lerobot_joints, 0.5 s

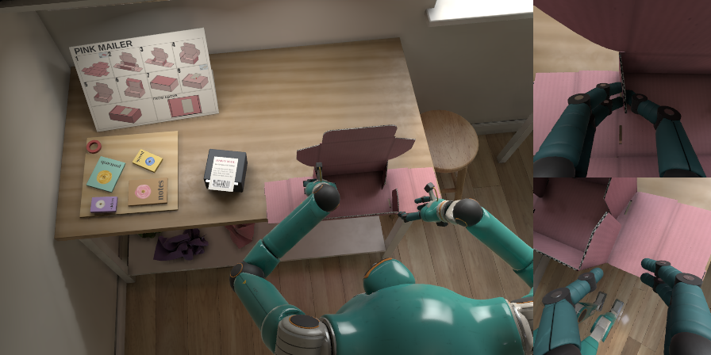R joints 23 41 -25 125 42 -80 116, 417 -153 848, 42 34 -84, 43 -89 -15, 53, tips 0 -36 146, 12 34 147, -12 34 147. L joints 42 29 -38 106 21 -89 140, 525 119 853, 55 -2 -83, -4 -100 0, 0, tips 0 9 144, 12 -6 146, -12 -3 146. Torso joints 487. Base. Camera -128 297 2286, 44 -2 -90, -9 -100 -3
{"right_j1.pos": 22.6, "right_j2.pos": 41.4, "right_j3.pos": -24.8, "right_j4.pos": 124.9, "right_j5.pos": 42.4, "right_j6.pos": -80.3, "right_j7.pos": 116.3, "right_grip.pos": 42, "right_thumb_x.pos": 0.0, "right_thumb_y.pos": -35.7, "right_thumb_z.pos": 145.8, "right_index_x.pos": 11.5, "right_index_y.pos": 34.2, "right_index_z.pos": 146.9, "right_middle_x.pos": -11.5, "right_middle_y.pos": 34.1, "right_middle_z.pos": 146.7, "left_j1.pos": 42.2, "left_j2.pos": 29.1, "left_j3.pos": -37.9, "left_j4.pos": 105.8, "left_j5.pos": 20.7, "left_j6.pos": -89.2, "left_j7.pos": 140.3, "left_grip.pos": 0, "left_thumb_x.pos": 0.0, "left_thumb_y.pos": 9.3, "left_thumb_z.pos": 144.2, "left_index_x.pos": 11.5, "left_index_y.pos": -5.9, "left_index_z.pos": 145.8, "left_middle_x.pos": -11.5, "left_middle_y.pos": -2.8, "left_middle_z.pos": 145.6, "t1.pos": 487.5, "forward.pos": 0.0, "left.pos": 0.0, "turn_left.pos": 0.0}

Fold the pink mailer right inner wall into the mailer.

{"right_j1.pos": -2.5, "right_j2.pos": 44.2, "right_j3.pos": -17.4, "right_j4.pos": 129.5, "right_j5.pos": 24.4, "right_j6.pos": -51.9, "right_j7.pos": 110.6, "right_grip.pos": 46, "right_thumb_x.pos": 0.0, "right_thumb_y.pos": -38.7, "right_thumb_z.pos": 145.1, "right_index_x.pos": 11.5, "right_index_y.pos": 37.6, "right_index_z.pos": 146.8, "right_middle_x.pos": -11.5, "right_middle_y.pos": 38.5, "right_middle_z.pos": 146.6, "left_j1.pos": 42.0, "left_j2.pos": 29.0, "left_j3.pos": -38.2, "left_j4.pos": 104.9, "left_j5.pos": 20.8, "left_j6.pos": -88.7, "left_j7.pos": 140.0, "left_grip.pos": 0, "left_thumb_x.pos": 0.0, "left_thumb_y.pos": -18.9, "left_thumb_z.pos": 125.8, "left_index_x.pos": 11.5, "left_index_y.pos": 15.9, "left_index_z.pos": 134.2, "left_middle_x.pos": -11.5, "left_middle_y.pos": 23.6, "left_middle_z.pos": 129.1, "t1.pos": 486.9, "forward.pos": 0.0, "left.pos": 0.0, "turn_left.pos": 0.0}
